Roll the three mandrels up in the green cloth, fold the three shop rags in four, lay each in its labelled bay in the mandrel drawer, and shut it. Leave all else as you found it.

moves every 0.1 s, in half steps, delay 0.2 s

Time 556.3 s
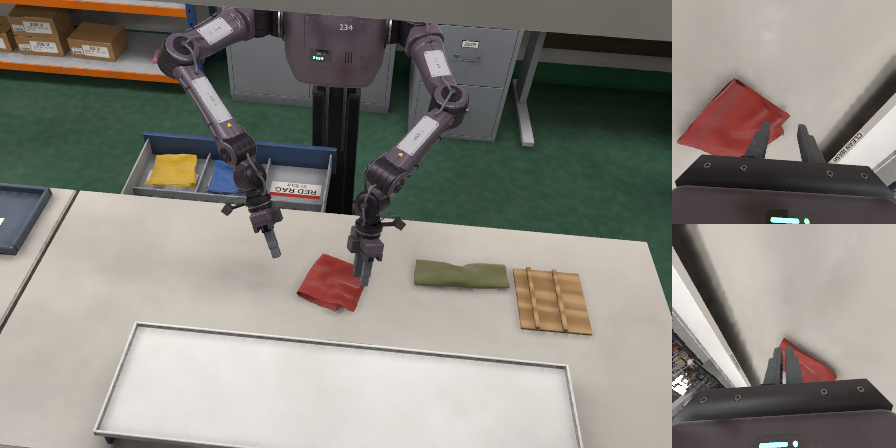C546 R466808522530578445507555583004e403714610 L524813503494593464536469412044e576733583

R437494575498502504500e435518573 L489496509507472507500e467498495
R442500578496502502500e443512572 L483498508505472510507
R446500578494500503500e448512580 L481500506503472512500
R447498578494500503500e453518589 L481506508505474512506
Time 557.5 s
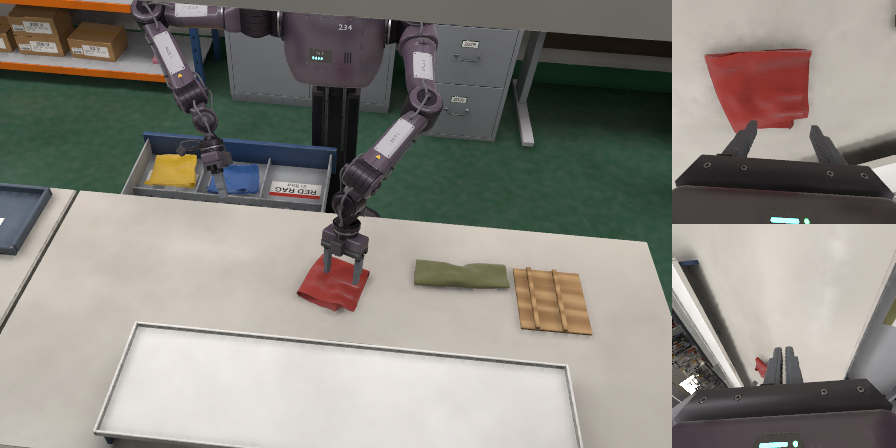C546 R428806574523574437507563577004e377722677 L511813506494596472587492451082e561736583

R486498525498500502500 L482504506503478510500
L488502503503484506500
L494500505502492504500
L500498504500496502500
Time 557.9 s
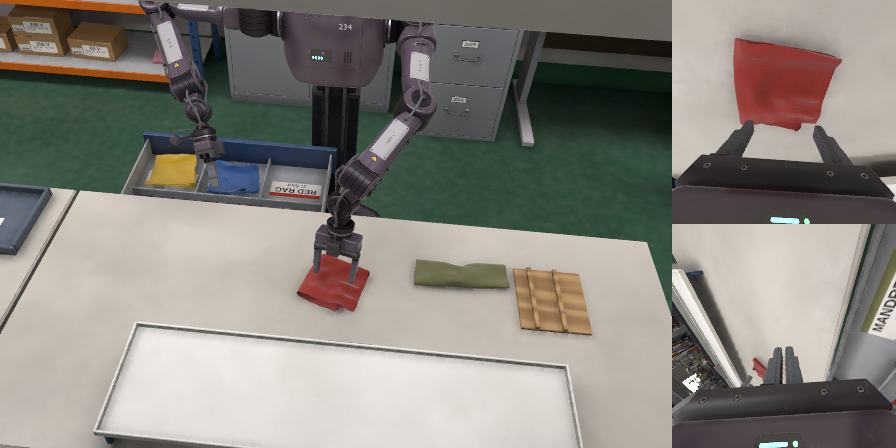C546 R424806580523573436506564576004e378722686 L506814507492596474594499467085e557737583

hold
hold
hold
hold
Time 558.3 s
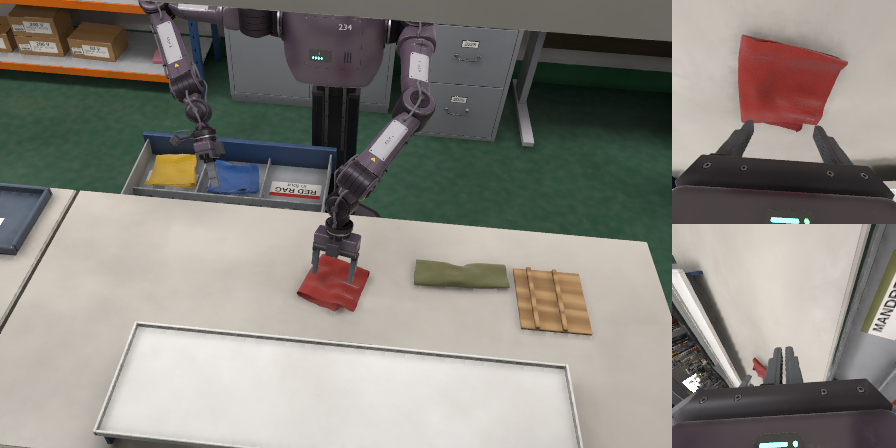C546 R424806580523574436506564576004e378722686 L506814507492596474595499468085e557737583

L502498504
R504498502 L504498504
hold
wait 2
L498506504500498500500
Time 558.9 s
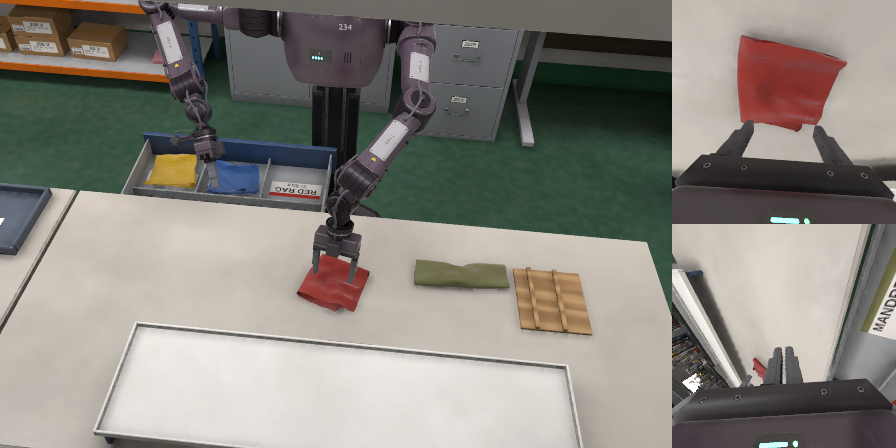C546 R424806580523573436506564576004e378722686 L507814507492596474595499468085e558737583

L496514502500494500500
L496524502500490500500
L496530502500488500500
L496530502
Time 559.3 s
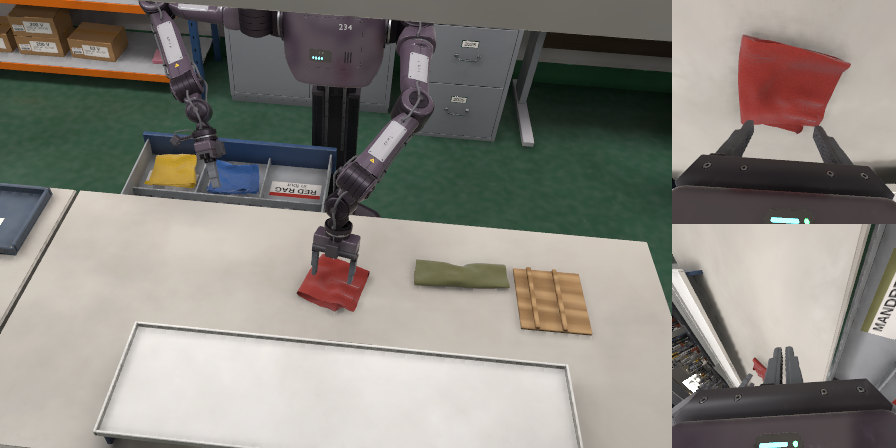C546 R424806580523574436506564576004e378722686 L506817506493596474596499471085e555738584

L498524502498496500500
L502522504
L502522504
L502520504
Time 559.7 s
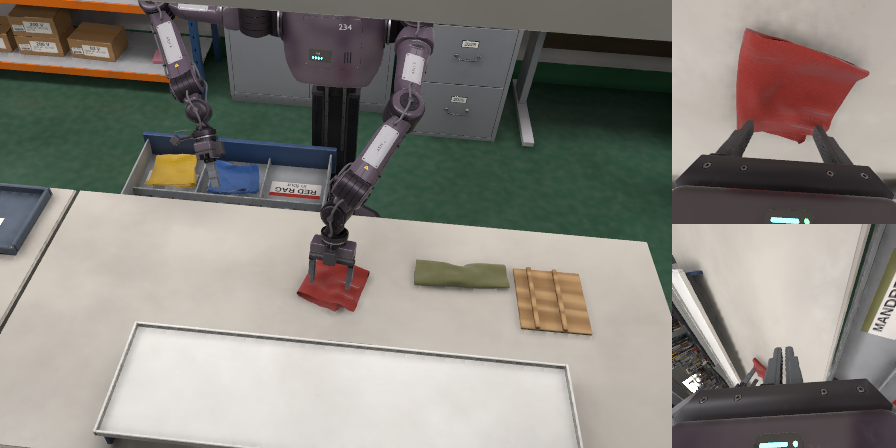C546 R424806580523574436506564576004e378722686 L504823506494596473597499476085e551740585

L502518504
L504516504
L502512504
hold
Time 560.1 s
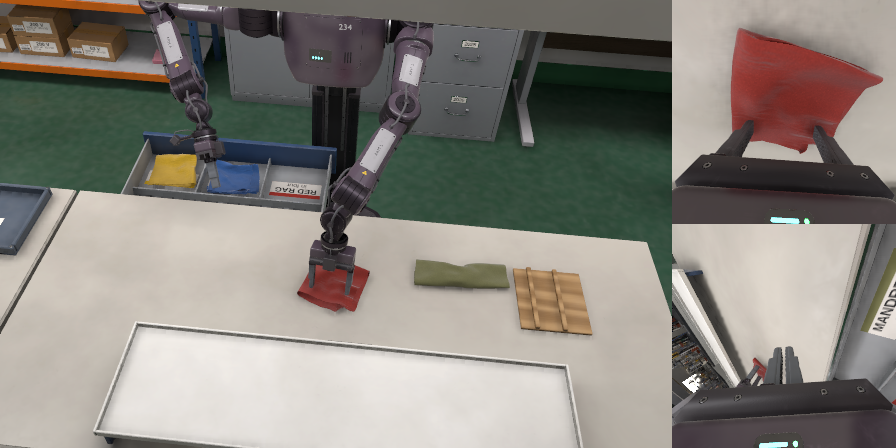C546 R424806580523574436506564576004e378722686 L504829506494596473597499476085e548742586

L505500506
hold
hold
L503500508502504500500
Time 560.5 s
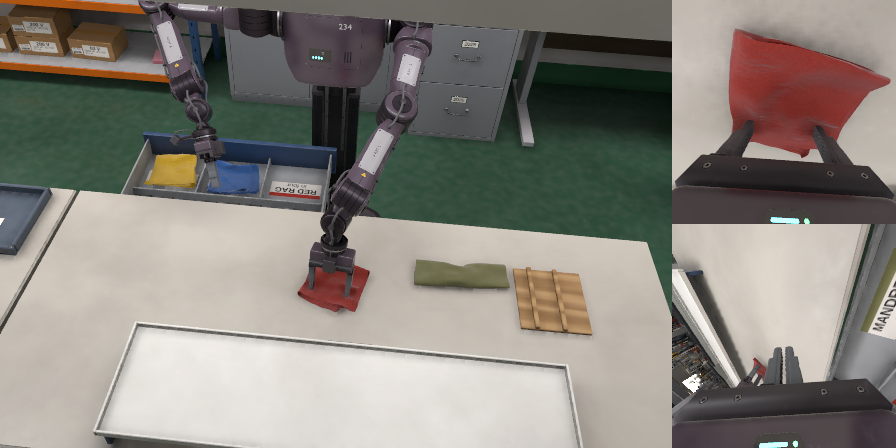C546 R424806580523573436506564576004e378722686 L504829506494596473597499476085e547742586

L503500510504508500500
L501500512506512497500
L502500516508516497500
L500500520510518497500
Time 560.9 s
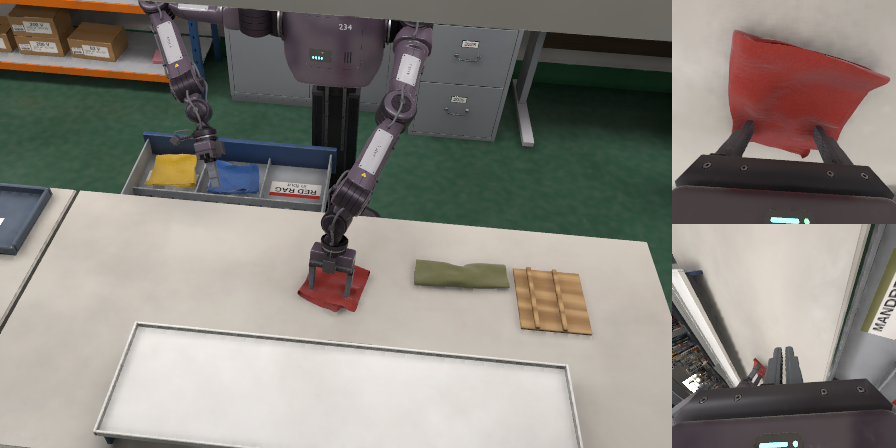C546 R424806580523574436506564576004e378722686 L504829507493597476596500471085e543741587

Re497496492 L500502524510520497500e482492504
L500500524510522495500e500492502
L503504528510524495500e508498501
L500504524508524495500e508510499
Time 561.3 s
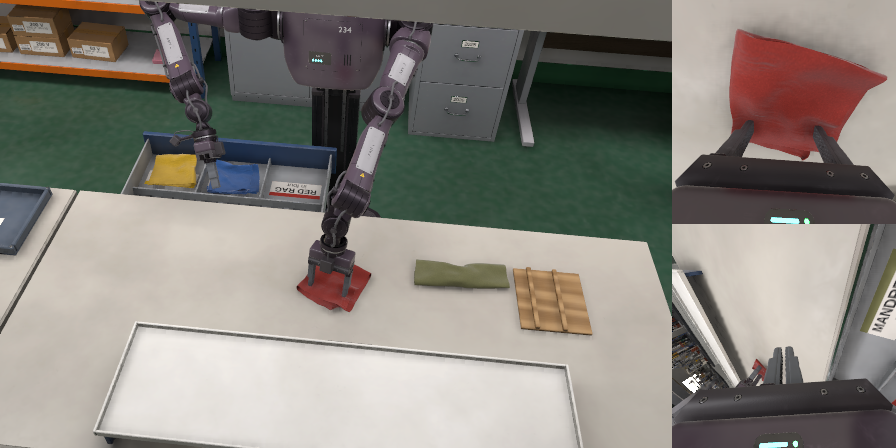C546 R424805580523573436506565576004e378721686 L503829509492598482591500459085e538738588

L498502522508524495500e508510501
Re500504496 L498502524508524495500e506512501
L498502524506524495500e504512502
L498502522506526495500e502512504
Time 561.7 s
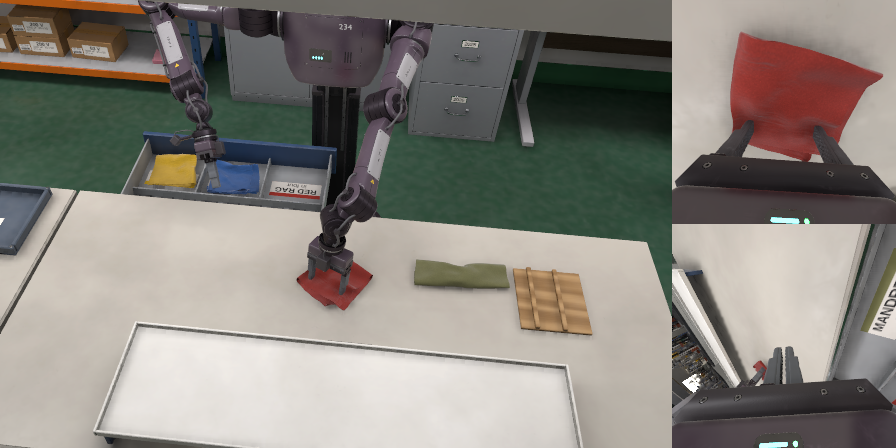C546 R424806580523573436506564576004e378721686 L502830514494599491581500441085e540740588

L498502522506526495500e500512504
L494502525507528493500e496512504
L492502525507530491500e493512507
L493502527505530493500e493514509
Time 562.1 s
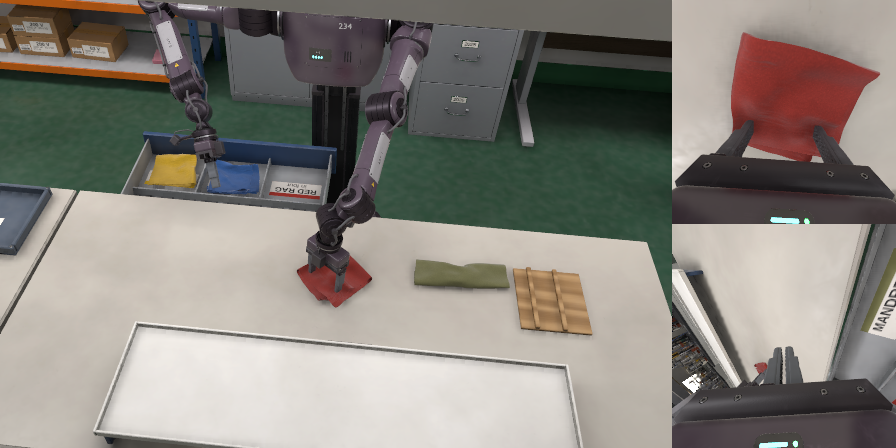C546 R424806580523574436506564576004e378721686 L501830517496600495569500428085e540742588

L491502527504532496500e497520508
L491502527502534496500e501528510
L489502527500534498500e503532512
L489502527500534500500e503530512
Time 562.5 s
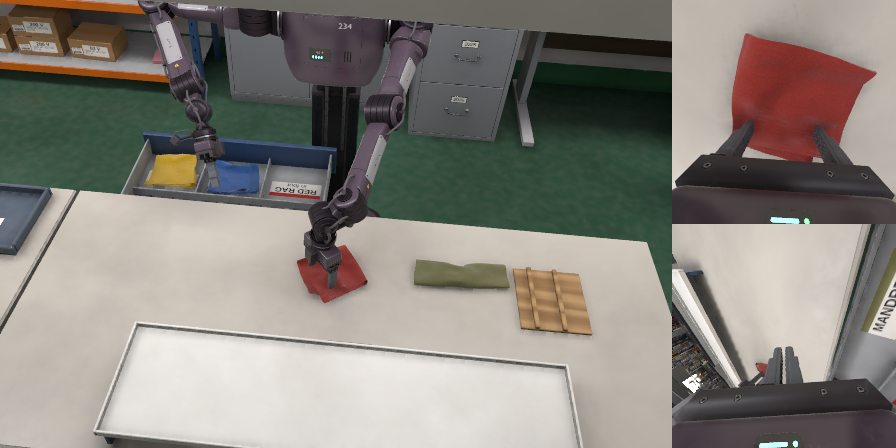C546 R424806580523574436506564576004e378721686 L498830522500600500547500412085e540746590

L487502527500536500500
L487504529500536500500
L485504530500536500500
L485504528500538500500
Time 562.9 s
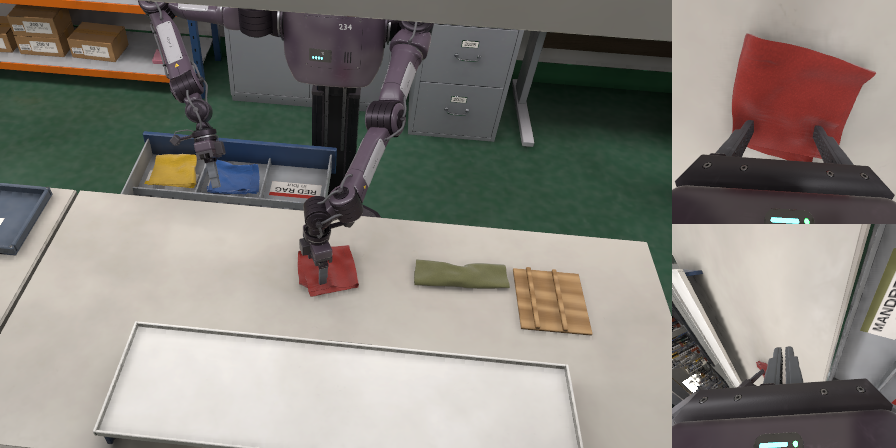C546 R424806580523574436506564576004e378721686 L495830526501600500525500403085e541752592

L485504528500538500500
L485504528500536500500
L483504528500536500500
L485502530500538500500
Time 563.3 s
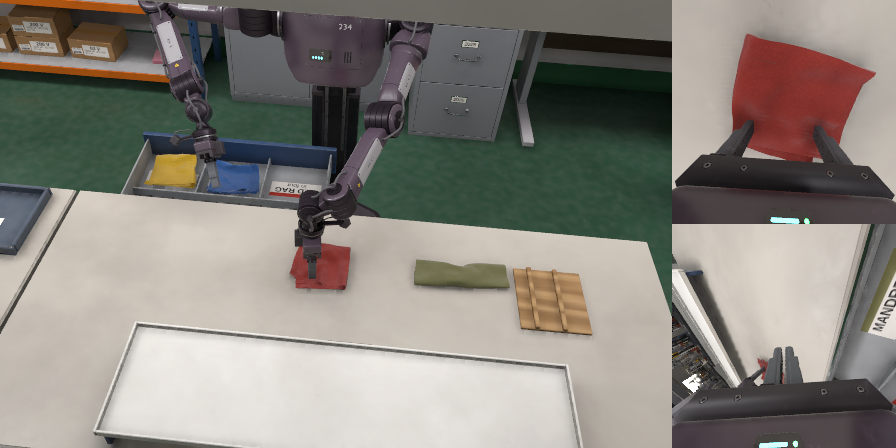C546 R424806580523573436506564576004e378721686 L492830532501600500498500400085e540753593

L489502527500534500500
L494504519500520500500
hold
hold
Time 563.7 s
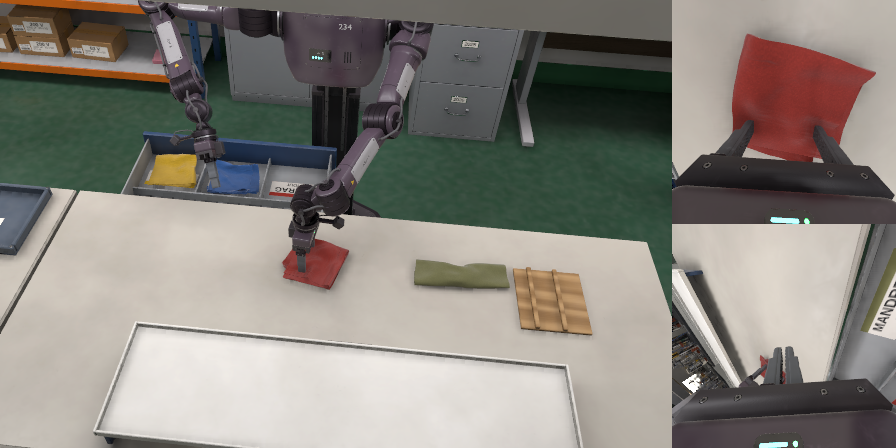C546 R424806580523573436506564576004e378721686 L488830536501600499472500404085e540755594

L502502504
hold
Le495484494
Le493470487
Le489466487
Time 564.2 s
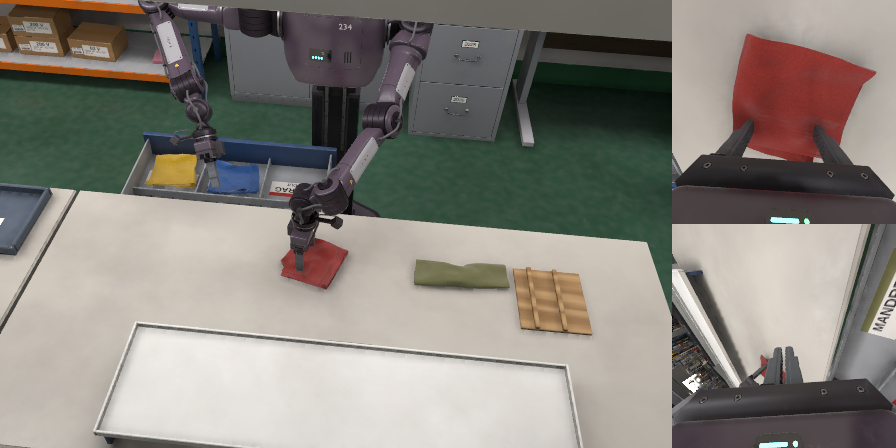C546 R424806580523573436506564576004e378721686 L488830537501600500471500404085e539753594

Le487468489
Le485470491
R502500502 Le483474496
Le482476498
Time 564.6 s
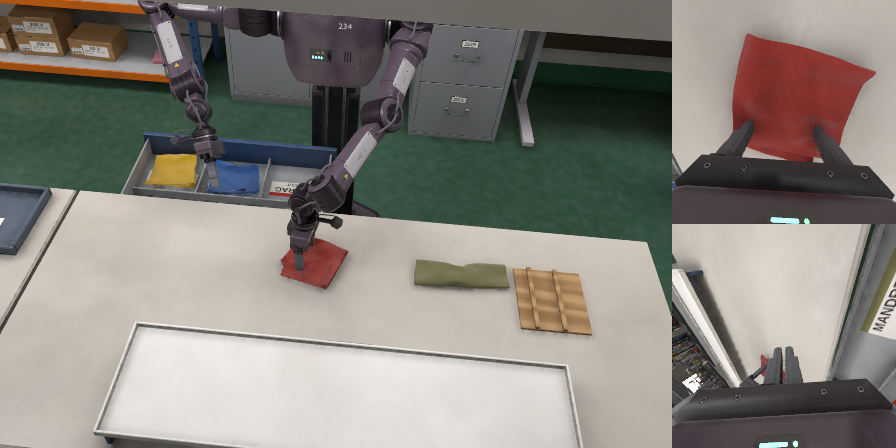C546 R424806580523573436506564576004e378721686 L488830537501600500471500404085e538747591

Le482476498
hold
Le482484502
hold
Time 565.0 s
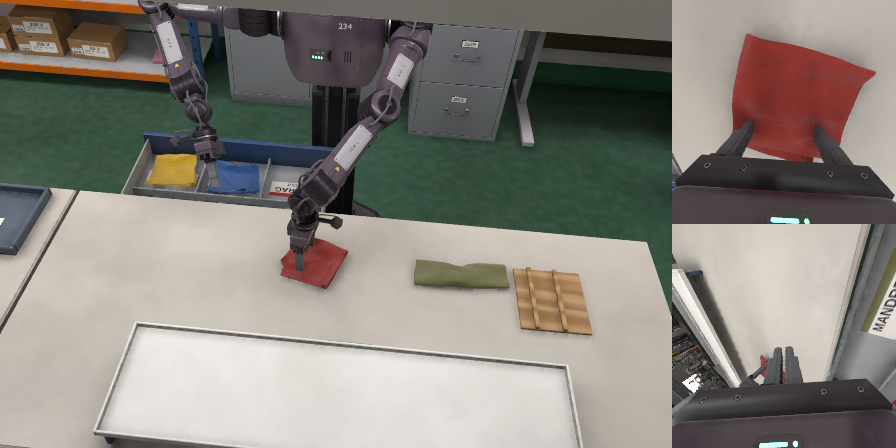C546 R424806580523573436506564576004e378721686 L488830537501600500471500404085e535743590

Le482484502
hold
Le490488501
hold
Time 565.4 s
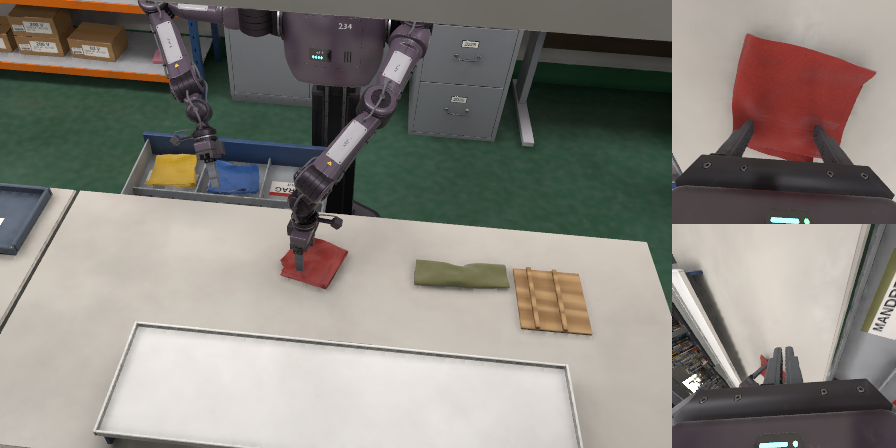C546 R424806580523573436506564576004e378721685 L488830537501600500471500404085e533739590

Le494486499
L504502504500500500500
L503502508500506500500e498490498
L499502512500512500500e504492496
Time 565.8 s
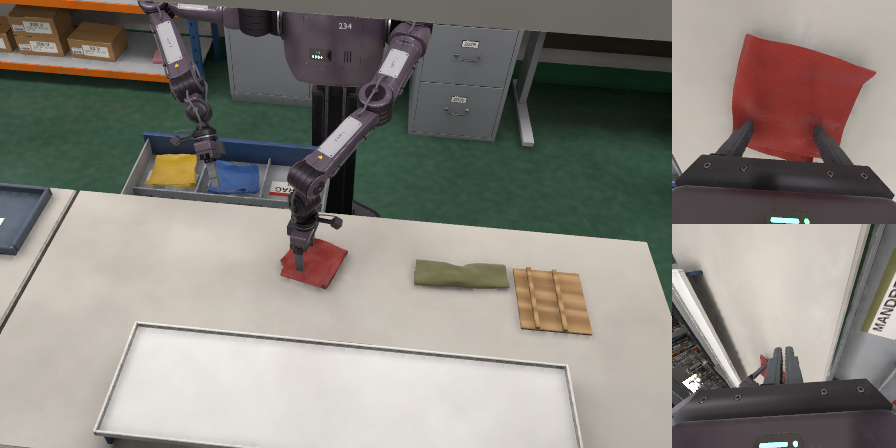C546 R424806580523573436506564576004e378721685 L488830536501600500471500404085e533737590

L496502519500520500500
L494502523500526500500
L492502525502530500500
L493502527502530500500
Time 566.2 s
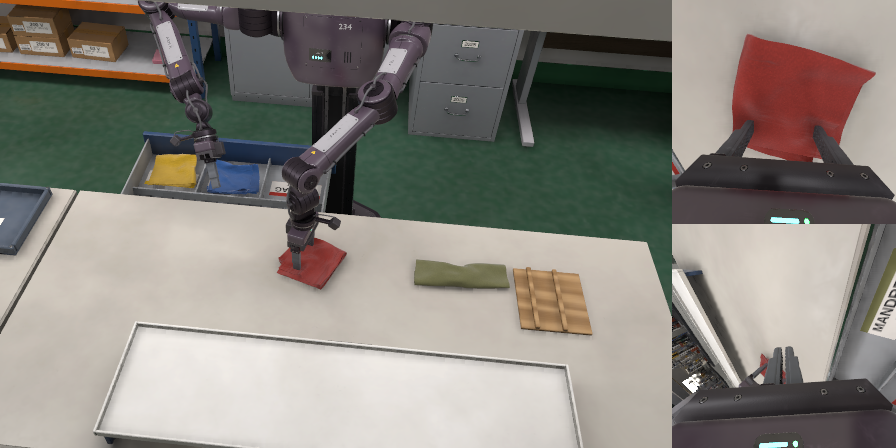C546 R424806580523574436506564576004e378721686 L486830538500600499460500409085e535735588

L491502527500528500500
L493502527500528500500
L493504527500528500500
L495504527500526500500
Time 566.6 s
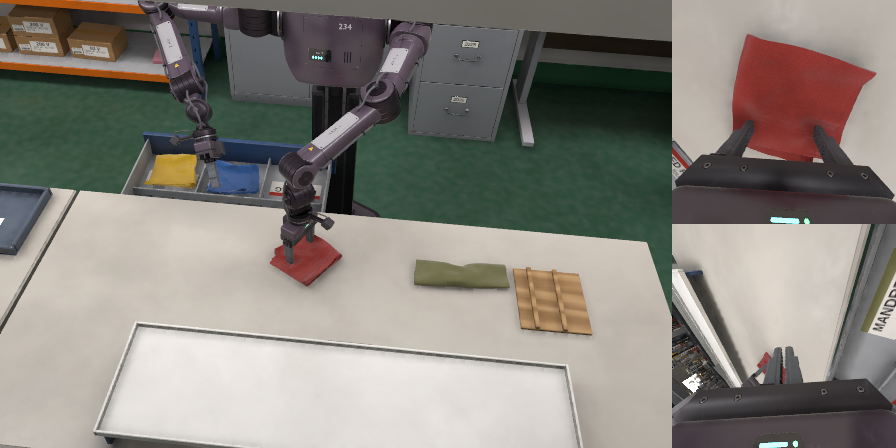C546 R424806580523573436506564576004e378721686 L483830543500600500440500420085e537734587

L495504529502526500500
L497502526502526498500
L497502528500524498500
L497504530500524500500
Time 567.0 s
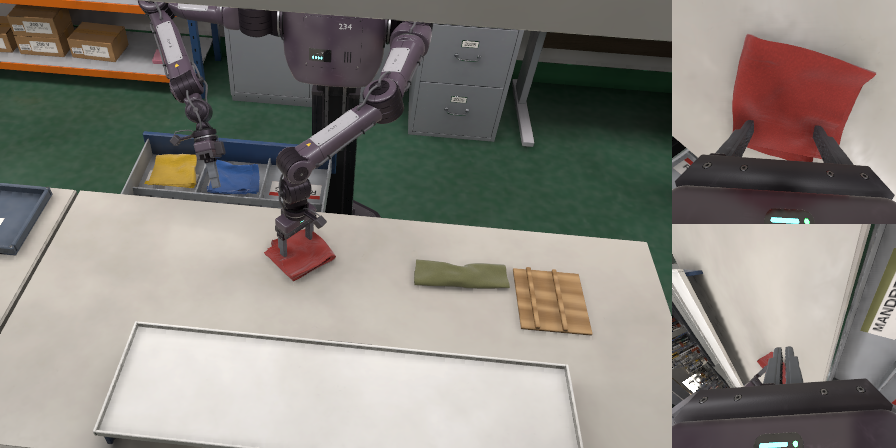C546 R424806580523573436506564576004e378721686 L481830548500600500423500436085e538733587

L497504530500524500500
L497504530502522500500
L497504530502522500500
L497504532500522500500
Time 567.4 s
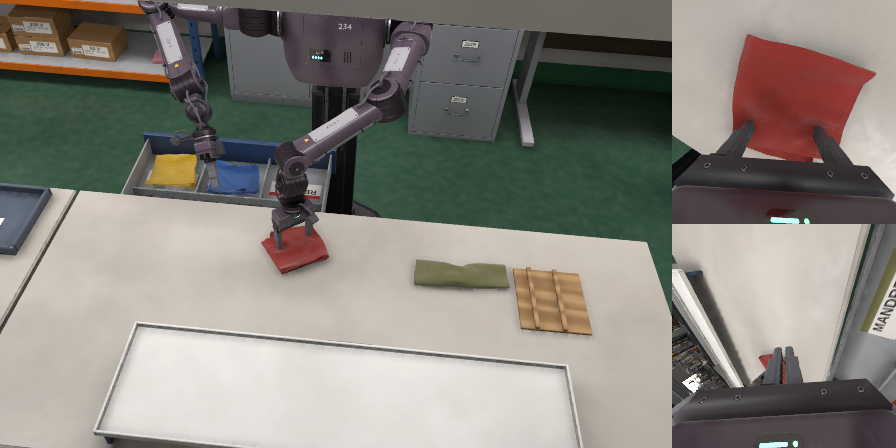C546 R424806580523573436506564576004e378721686 L479830553500600499414500449085e539732586

L497504534500522500500
L499504534502520498500
L499504534502520498500
L500502536500520500500
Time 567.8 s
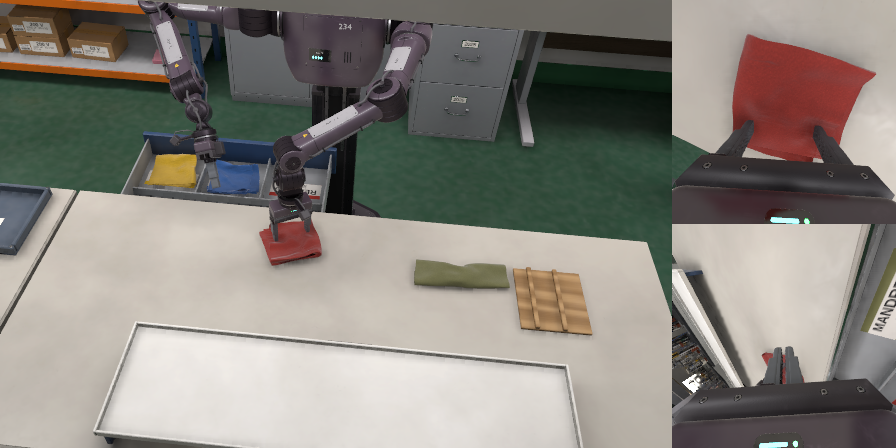C546 R424806580523573436506564576004e378721686 L477830559500600499407500464085e540731585

L502502536500518500500
L504502538502518500500
L506502538502518498500
L506502536500516498500
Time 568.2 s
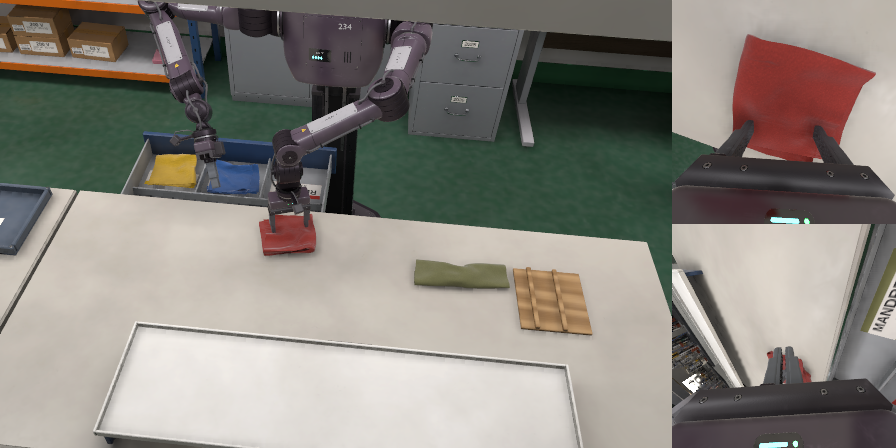C546 R424806580523574436506564576004e378721686 L476830567500600500402500480085e541730585

L503500534500512500500
L505500532502510500500
L505502532502510498500
L505502532500510498500
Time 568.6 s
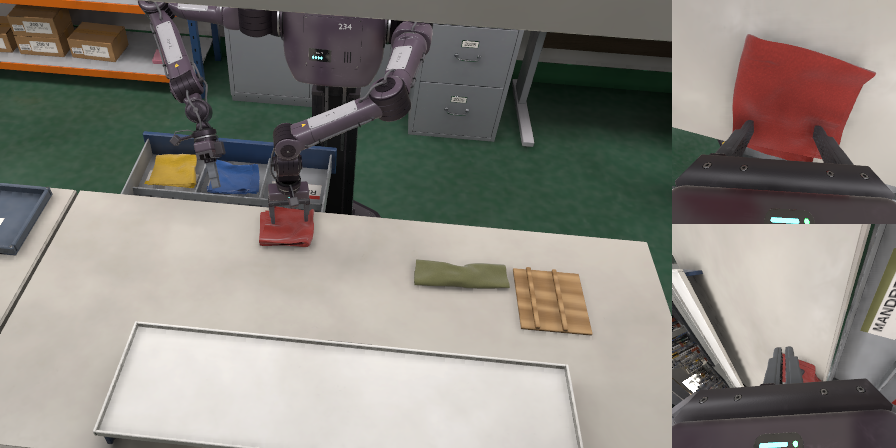C546 R424806580523573436506564576004e378721686 L476830574500600500400500490085e542730585

L505502530500508500500e498494500
L507502525500506500500
L506502521
L506502518502502500500
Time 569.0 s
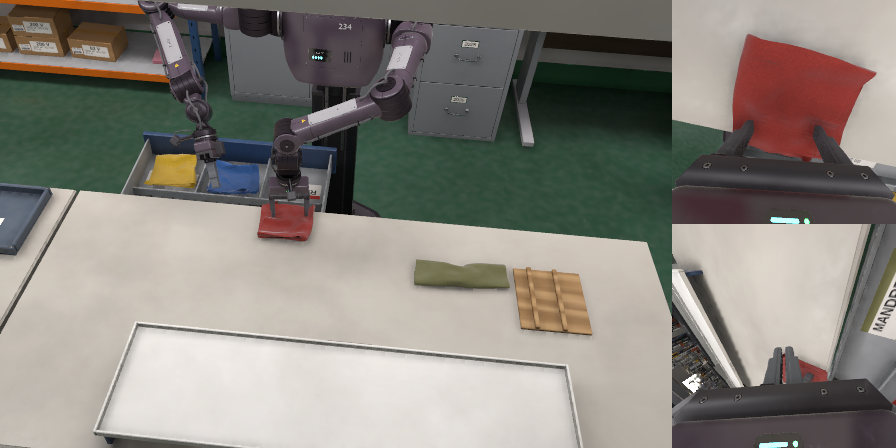C546 R424806580523573436506564576004e378721685 L476830579500600500400500496085e542729584

L505504512
hold
hold
hold
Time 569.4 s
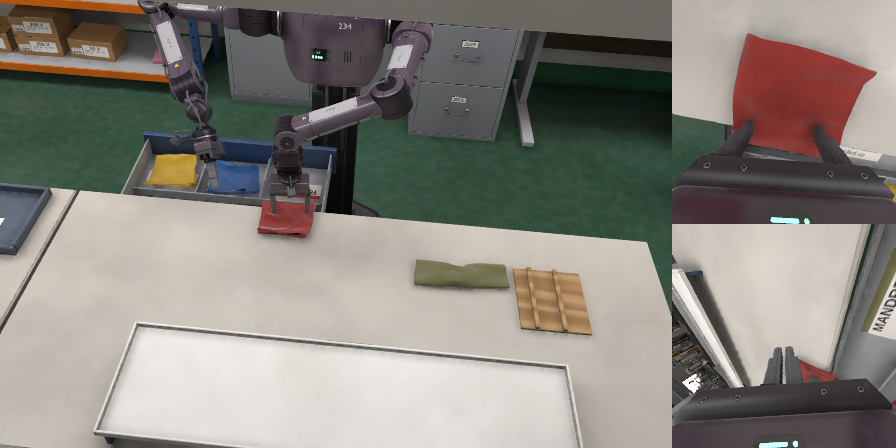C546 R424806580523574436506564576004e378721685 L476830581500600500400500498085e543729584

L504502504
hold
hold
hold
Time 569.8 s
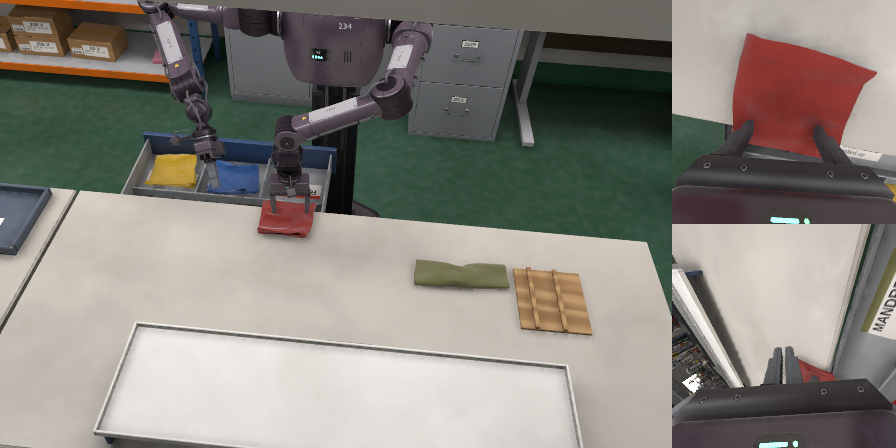C546 R424806580523574436506564576004e378721685 L476830581500600500400500498085e543729584

hold
hold
R504498502 L506494503
R506498503500500500505 L506484503
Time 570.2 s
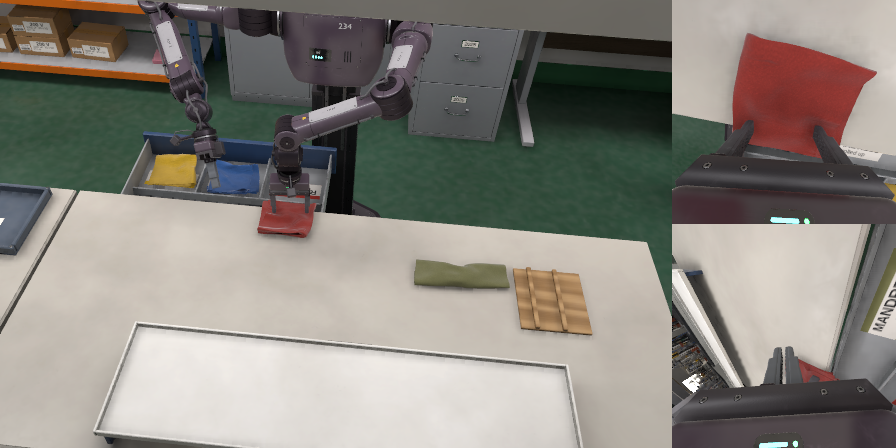C546 R424806580523574436506564576004e378721685 L476830581500600500400500498085e543729584

R509500505498500500500 L506474501
R509500507498500500507 L506466501
R511498507498500500500 L507464505
R511500507498500500507 L509468507498498500503
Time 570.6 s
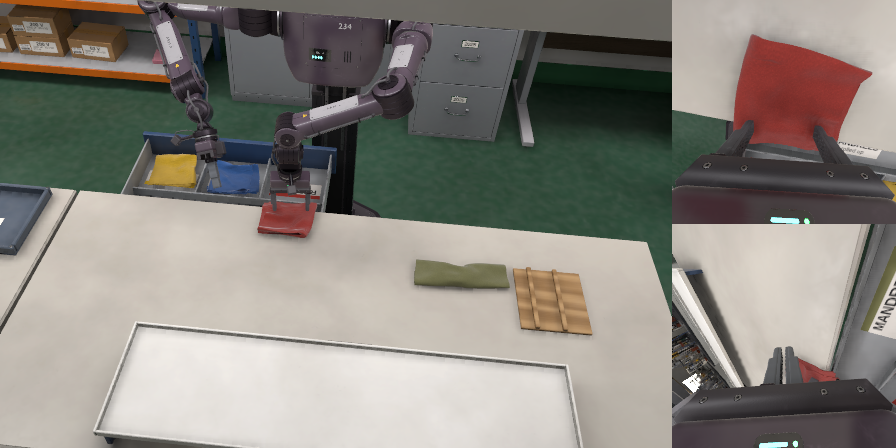C546 R425806580523573436506565576004e378721686 L477826581500600500400500498085e544726584

R511502507 L509478507495490509503
R511500507498500500503 L507486507492480517495
R513500507 L507494509490474519500
R513500507498500500503 L509496511490474519493
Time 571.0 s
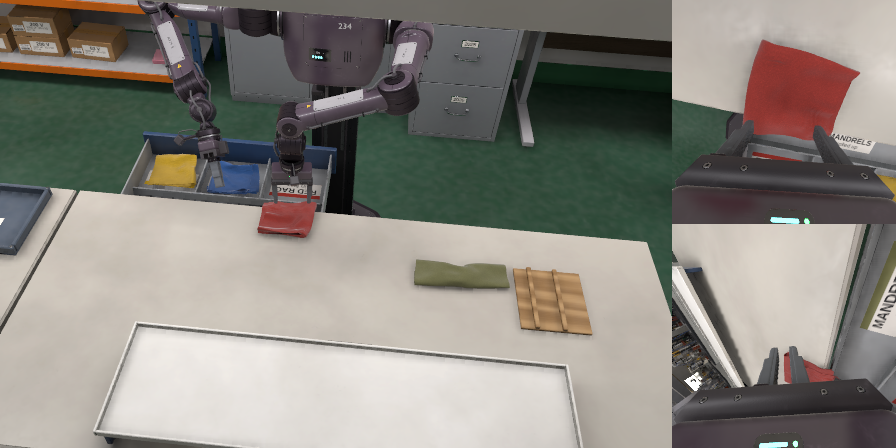C546 R427807582523572435506566575018e378721686 L478820583494600496401494490085e551724582

R513500507 L509498513490476519500
R513502509498500500503 L509498511490476519487
R519504512496500500500 L511498511490476519500
R527504513494502501504 L513496511490474521500
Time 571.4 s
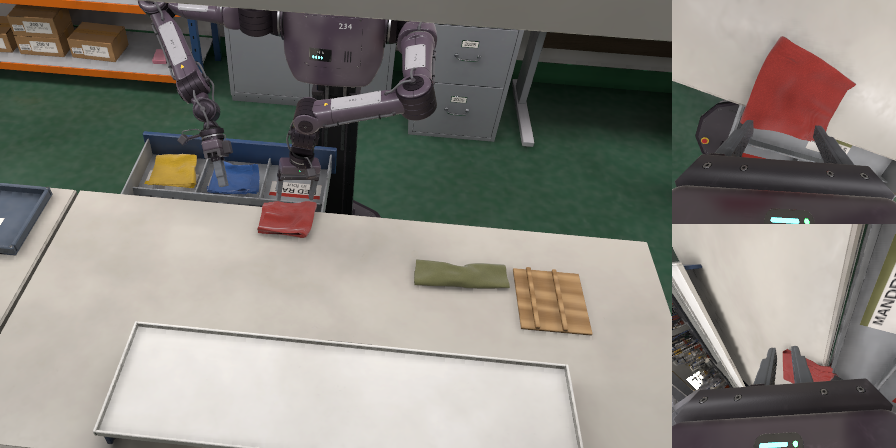C546 R429807583523572434506567574024e378720685 L479819585483598487405480475075e561727581

R534504515494502501500e494494477 L511496511490474521500
R534506515494500501504e493494471 L511496511490476519496
R534508515494500501500 L511496511490476519500
R534508515494500501503 L513498511490476519497
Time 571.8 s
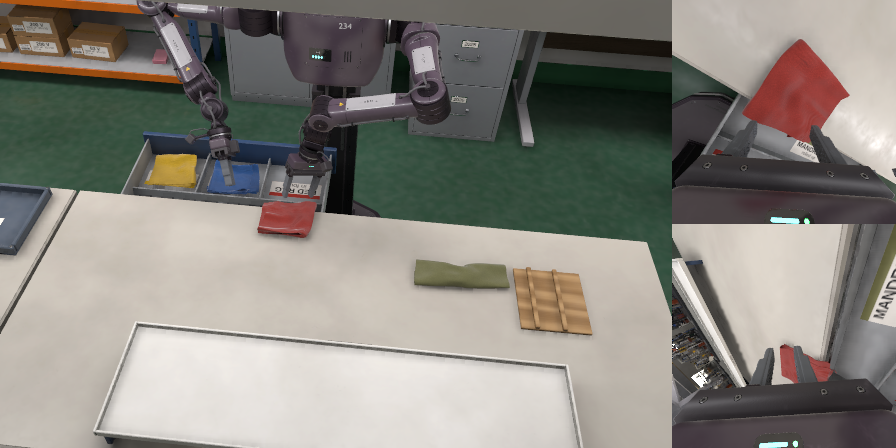C546 R435808585522569431507569572032e377719682 L481819587472593476416464459071e570730582

R532508515494500501500 L513498511490476519500e523516506
R532508515494500501504 L511498513490474519500e517516504
R532506515494500501500 L511496511490474519500e517518506
R531506513494502501504e498518462 L513496509490476519496e517518506
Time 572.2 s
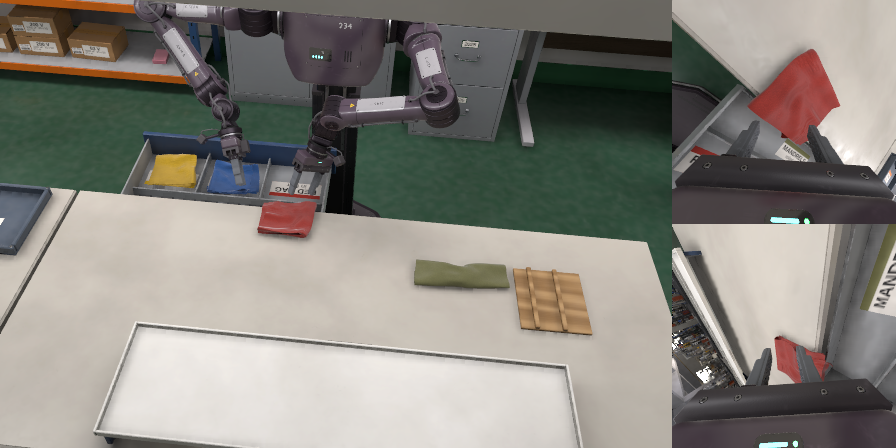C546 R443811588522566428506573568038e376721676 L484818589464585461434447446068e575734584

R535508513494502501500e500528462 L515496511490476519500e515514505
R536508515494500503503 L513494509490476521497
R536510518494500501500 L513494511490476519500
R534508515494500501504 L515496511488474519500
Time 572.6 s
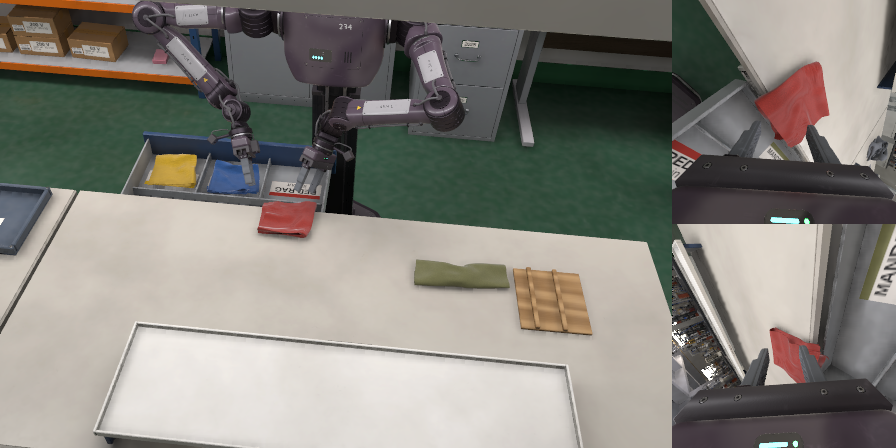C546 R450812591521563425506576565045e376726668 L487817591460575448454434440061e578737585

R534508515494500501500 L515496511488474519500
R536508517494502501504 L513496511490476519496
R536506517494502501500 L513498511490476519500
R534506515494500501503 L513500509490476519500
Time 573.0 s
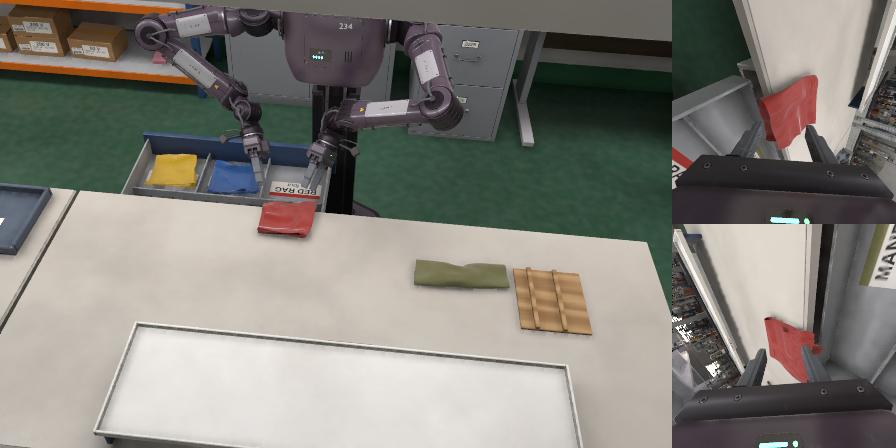C546 R457814594520560422506578562053e378735660 L490817593462565434476424439057e572735583

R529512513494500501500e518550484 L511508511489482515500
R527520513494500501500e521556492 L507518513491490509500
R521530514492500501500e525556489 L501530512490496503500
R517540510490500501503e529552489 L499538512492498501505
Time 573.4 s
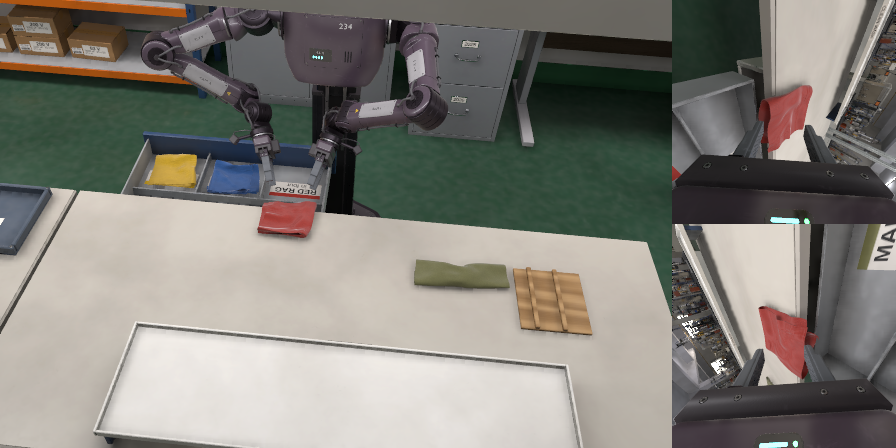C546 R463817597520557420506580559056e382747655 L491818595464556425493419442057e560736583

R513548511490500503500e530550497 L499538510492500501500
R509548511490500503500e527546507 L499538510492500501503
R507538509492500501500 L499530508494500501500
R505526508494500501500 L499520506496500500500
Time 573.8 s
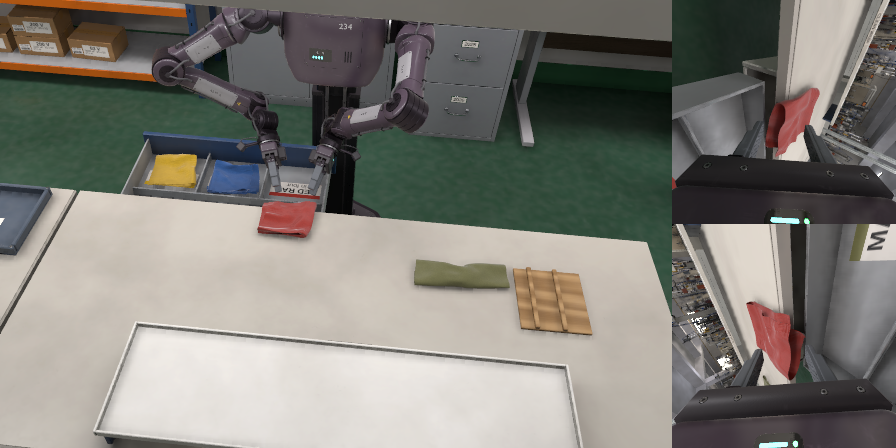C546 R466828599519551416505585552059e388758655 L491827597465550421495414449062e549740585

R504512504496500500500 L500510504
hold
R502500502
hold
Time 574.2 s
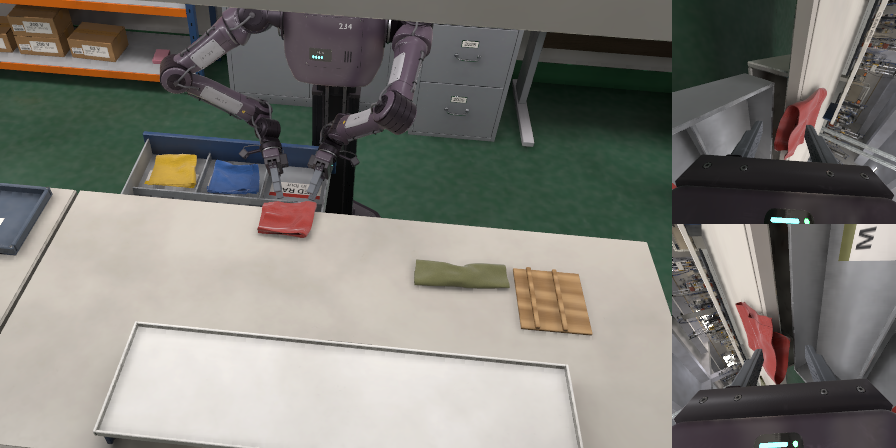C546 R467831600519548414505587550059e390761655 L490830598465548420495413450060e546742587

hold
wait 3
L502502500
hold
hold
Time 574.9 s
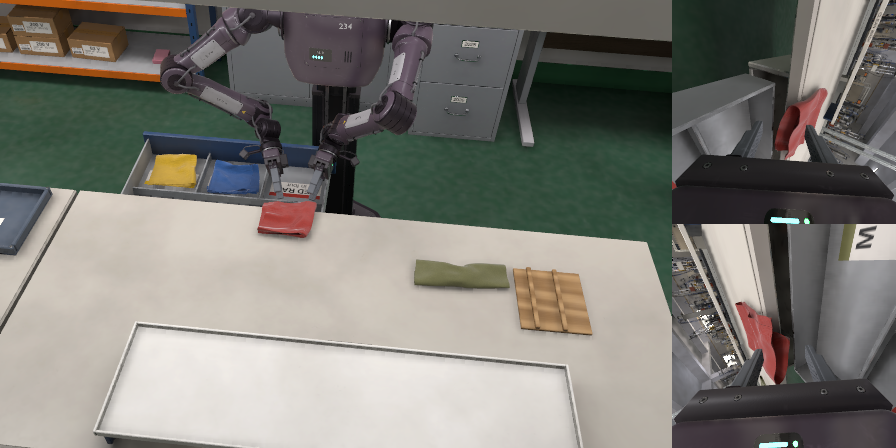C546 R467831600519548414505587550059e390761655 L491831597465548420495414450060e546742587

hold
R507500491500500500521 L497502492498500500520
R512504481 L492506481
R507504473 L493506473500500500500
R503502468 L497506468
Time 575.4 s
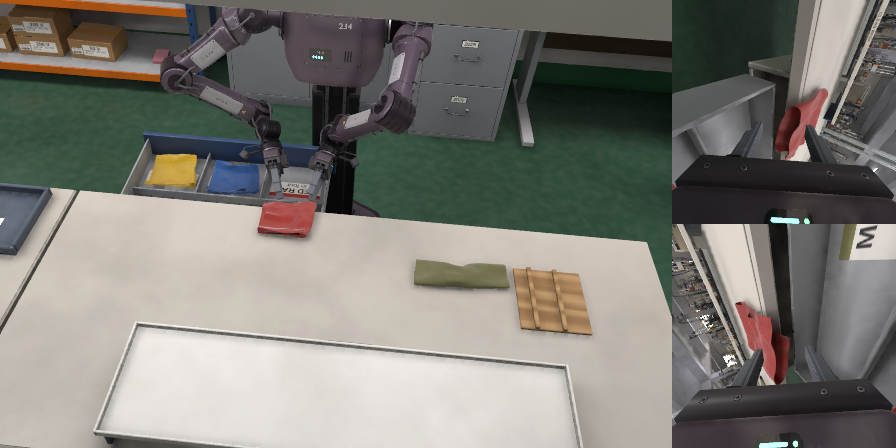C546 R467832598520548414505587550059e391762654 L490831596465548420495413451060e545742587

R501502466 L499504466
R498500464 L498500464
R499498466 L499498466
R499498470500500500490 L501498468500500500490
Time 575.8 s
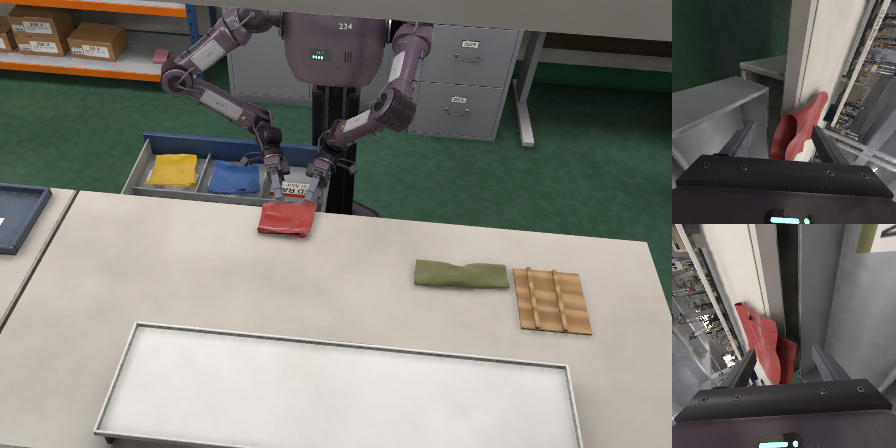C546 R468833591519548414505587550080e391761652 L489833589465548420494413450080e546739586

R498496478 L502496478
R499494488500500500480 L501494488500500500480
R500490498 L500492500
R501488506500500500470 L501488508500500500486
